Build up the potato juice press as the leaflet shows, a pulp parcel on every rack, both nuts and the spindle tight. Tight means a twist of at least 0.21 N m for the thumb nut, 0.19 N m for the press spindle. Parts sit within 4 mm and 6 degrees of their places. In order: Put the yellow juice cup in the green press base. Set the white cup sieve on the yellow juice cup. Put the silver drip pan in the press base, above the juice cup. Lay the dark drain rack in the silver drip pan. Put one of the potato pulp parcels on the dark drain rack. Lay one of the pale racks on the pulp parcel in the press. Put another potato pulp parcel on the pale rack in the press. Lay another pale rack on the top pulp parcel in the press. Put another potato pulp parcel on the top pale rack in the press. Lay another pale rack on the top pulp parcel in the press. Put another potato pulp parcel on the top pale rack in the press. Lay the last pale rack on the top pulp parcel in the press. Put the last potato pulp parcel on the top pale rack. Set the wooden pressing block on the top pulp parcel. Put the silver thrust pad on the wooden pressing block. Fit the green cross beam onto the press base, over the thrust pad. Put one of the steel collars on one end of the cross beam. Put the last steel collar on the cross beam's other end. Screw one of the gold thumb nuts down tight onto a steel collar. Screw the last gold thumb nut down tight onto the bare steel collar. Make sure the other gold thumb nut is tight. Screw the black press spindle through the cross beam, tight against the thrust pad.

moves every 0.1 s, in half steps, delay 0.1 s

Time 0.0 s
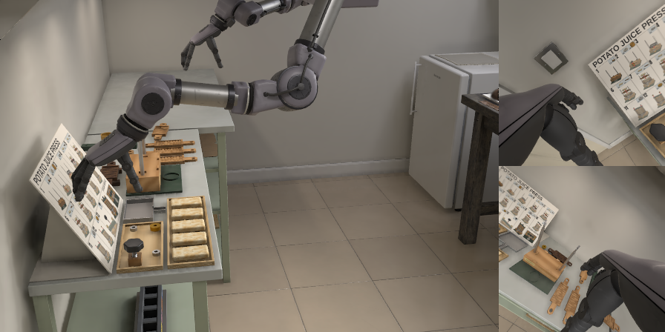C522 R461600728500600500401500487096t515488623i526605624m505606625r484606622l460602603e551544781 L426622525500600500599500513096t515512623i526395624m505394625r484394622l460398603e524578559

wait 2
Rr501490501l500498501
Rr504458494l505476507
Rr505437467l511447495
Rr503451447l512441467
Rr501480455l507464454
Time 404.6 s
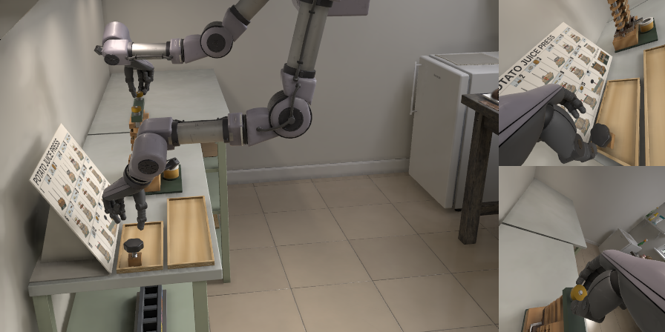C522 R408617710500600499538501592026t514526624i522567625m505566625r488542556l473539552e477569670 L427657557500600500580500440054t515488624i524419625m505419625r489460566l473462559e522591554

R502502499500392500500t500496500i500503500m500503500
R500500500500390500500i500501500m500503500
R500500500501392502500i500499500
R501502502501390502500i500499500m500502500r500499504l500499503
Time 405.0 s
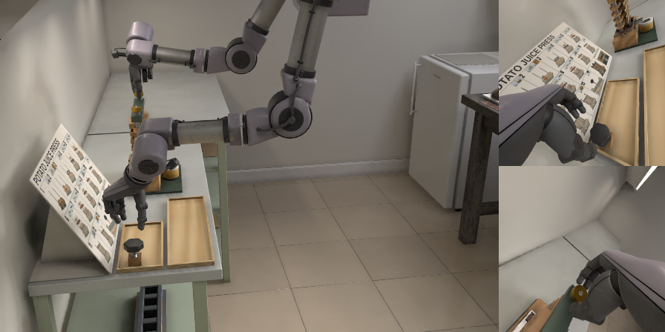C522 R408617710500600499463501593033t514522624i523570625m505569624r488542556l473539552e495581672 L427657557500600500580500440054t515488624i524419625m505419625r489460566l473462559e522591553

R501502502498392501500t500501500i500501500r500499505l500499505
R498500501498392501500m500501501r500499506l500499505
R498500501498392501500t501501500r500499505l500500504
R500500500498392501500r500500504l500500503
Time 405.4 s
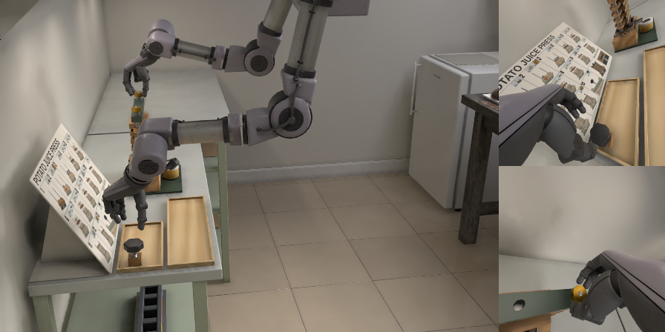C522 R408617710500600501408500539033t514522624i523570625m505571625r489540563l473538557e508585685 L427657557500600500580500440054t515488624i524419625m505419625r489460566l473462559e522591553

R500500500497392500500
R500500500497392500500
R500500500497392500500r500500501
R500498500497392500500t500504500i500498500m500496500
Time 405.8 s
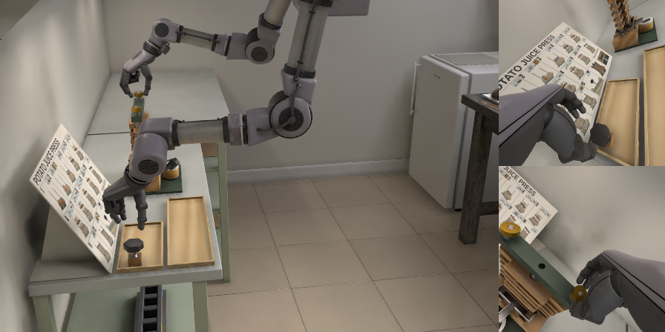C522 R408617710500600501407500462033t515523624i523570625m505570625r489540566l473538559e509580703 L427657557500600500580500440054t515488624i524419625m505419625r489460566l473462559e522591553

R500498500496394498500t500505500i500497500m500495500
R500496500496414498500t500505500i500497500m500495500
R499496498496454498500t500499500i500497501m500495500
Ri500497501m500497500
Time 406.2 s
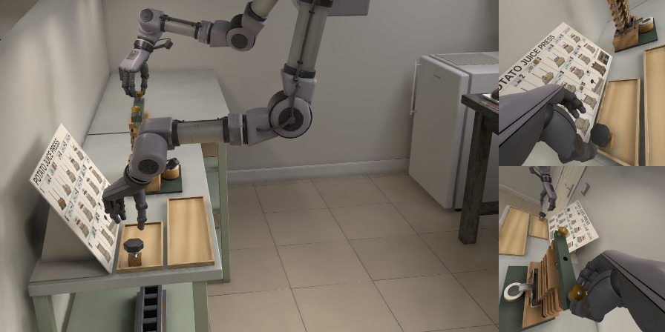C522 R408617710499600501450500414026t516525625i522567625m505565625r489540566l473538559e495570708 L427657557500600500580500440054t515488624i524419625m505419625r489460566l473462559e522591554

R502500499499498498500i500496500
Rt500514497i500496498m500496498r500500499l500500499
Rt502526493i499491497m500491496r500500497l500500497
Rt503531489i499488496m500487494
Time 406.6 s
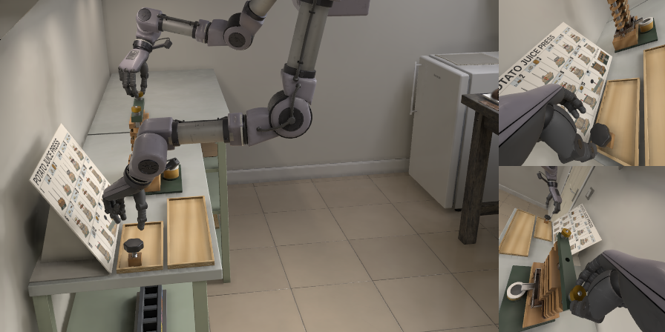C522 R408617710500600500452500412023t515526624i522564625m505563625r489540566l473538559e493569707 L427657557500600500580500440054t515488624i524419625m505419625r489460566l473462559e522591554

R497500500500526500500t503528490i499488496r500500497l500500498
R497500500500570500500m500486494r500500497l500500498
R499500498500600500500t502525491m500487494r500500497l500500498
R499500498498612501500t502523492i499490497m500488495r500500497l500500498
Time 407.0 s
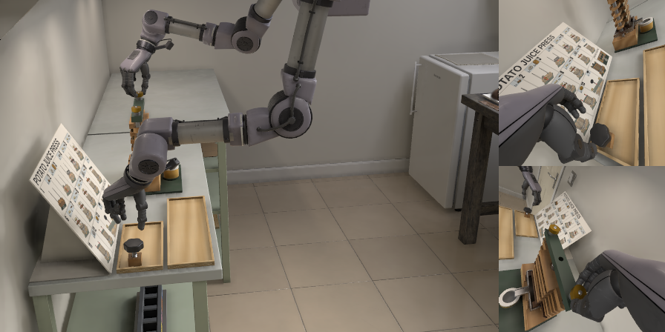C522 R408617710500600500427501432021t516528624i522564625m505563625r489540561l473538556e499572708 L427657557500600500580500440054t515488624i524419625m505419625r489460566l473462559e522591553

R497500500498616501500t502521493i499491497m500489495r500501497l500501498
R498500501501616502500t502520494i499492498m500490496l500501498
R500500500501614502500t502519495i499493498r500501498l500501498
R500500500501614502500r500501498l500501498
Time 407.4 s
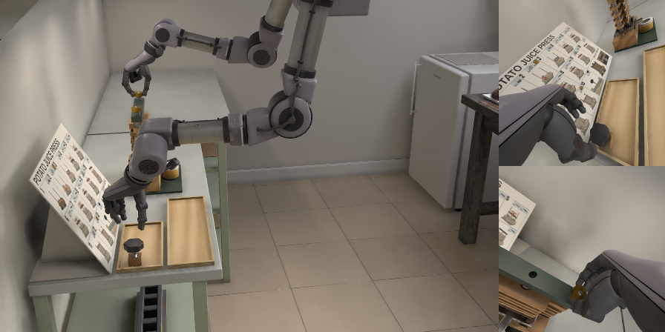C522 R408617710500600499400500507022t515527624i522564625m505563625r488541558l473539553e511582699 L427657556500600500580500440054t515488624i524419625m505419625r489460566l473462559e522591553

R500500500502616499500t502518495m500491497
R499500498502618499500r500501499l500501499
R499500498502602499500t502517495i499493498
R499498498503580498500
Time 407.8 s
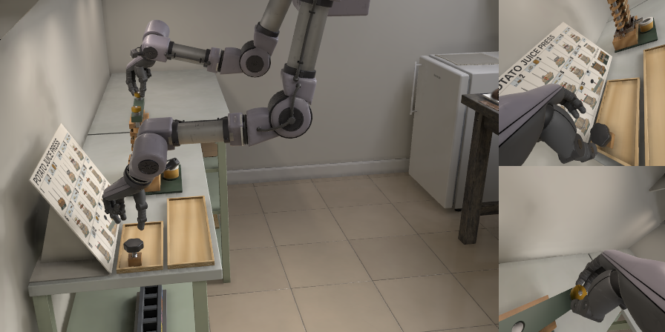C522 R408617710499600499437501578022t515527624i522564625m505564626r488542556l472540551e505585680 L427657557500600500580500440054t515488624i524419625m505419625r489460566l473462559e522591554

R499498498503562498500
R500498500502560499500m500490496
R500498500500556500500
R500498500500556500500
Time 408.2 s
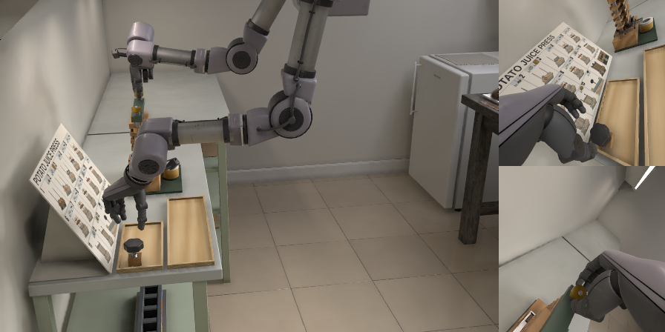C522 R408617710499600499479500598022t515527624i522564625m505564626r488543556l472540551e495581673 L427657557500600500580500440054t515488624i524419625m505419625r489460566l473462559e522591554

R499498498502556499500
R499498498500556497500
R499498498499556498500
R500498500500556500500t503518495
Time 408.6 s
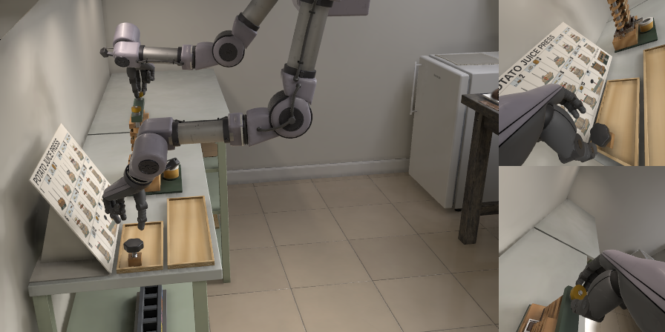C522 R408617710500600500518500598022t515527624i522564625m505564626r488543556l472540551e485575670 L427657557500600500580500440054t515488624i524419625m505419625r489460566l473462559e522591554

R500498500500546500500
hold
hold
R499498498
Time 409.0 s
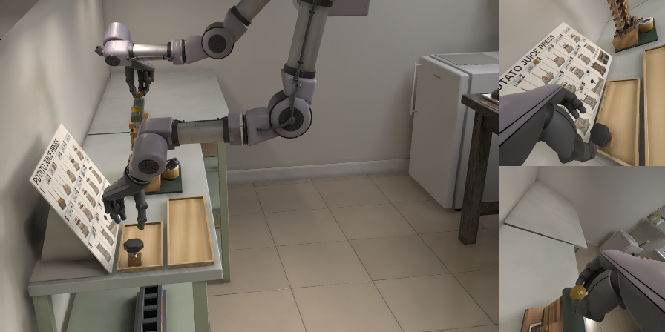C522 R408617710499600500542500591022t515527624i522564625m505564626r488543556l472540551e478569670 L427657557500600500580500440054t515488624i524419625m505419625r489460566l473462559e522591554

hold
hold
R499498498500498500500t502513497i499494499m500492497
R499498498500494500500t501504499i500498499m500497499
Rt500499500i500500499m500501500
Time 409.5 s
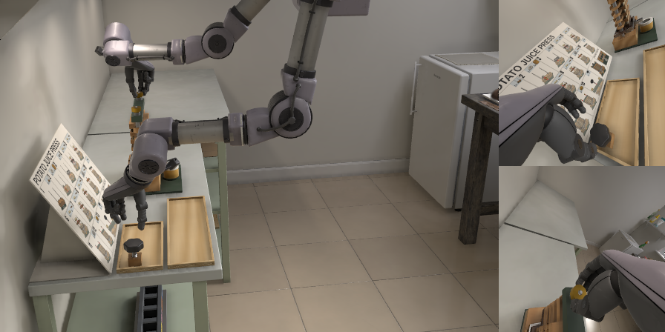C522 R408617710500600500541500591022t516527624i522565625m505564626r488543556l472540551e478569670 L427657557500600500580500440054t515488624i524419625m505419625r489460566l473462559e522591553

R500500500500490500500i500501500
R498500501500458500500t500499500
R500502500500420500500t500499500i500501500m500500499
R502504499500400500500t500497500i500503500m500502500
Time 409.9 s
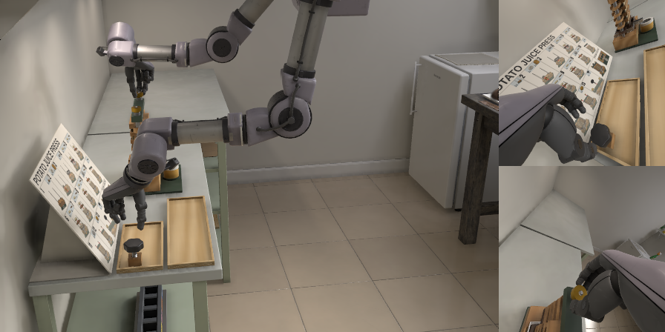C522 R408617710500600500520500598026t516526624i522566625m505566626r488543556l472540551e481572670 L427657557500600500580500440054t515488624i524419625m505419625r489460566l473462559e522591553

R500502500500396500500t499495500i500504500m500507500r500499503l500499502
R498500501500396500500t499497500m500507500r500498506l500499504
R500500500498394501500t500499500m500503499r500498506l500499504
R501500502498394501500t500501500r500499505l500499505
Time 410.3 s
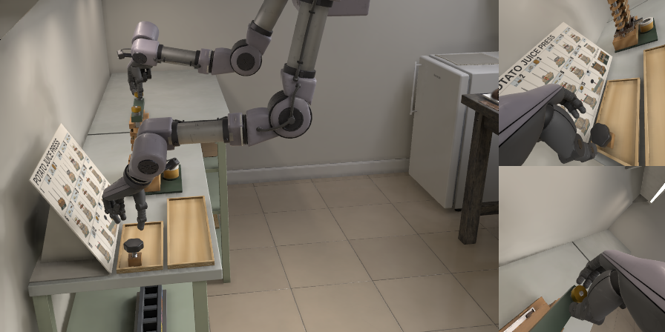C522 R408617710501600500448500586035t515522624i523570625m505572626r489541560l473539554e498583674 L427657556500600500580500440054t515488624i524419625m505419625r489460566l473462559e522591553

R500500500500394503500m500499500r500499504l500499504
R500500500498396501500m500499500l500499503
R500500500498396501500r500500502l500499502
R498500501498396501500
